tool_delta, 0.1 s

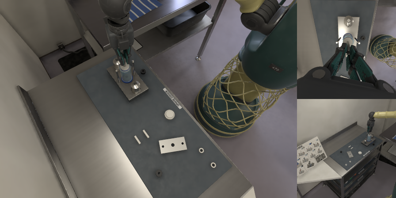R -88 541 434, -1 100 -1, 94 2 34, 11. Camera 755, 1 90 43, 100 -2 0

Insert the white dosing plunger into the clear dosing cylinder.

R500500502500500500489
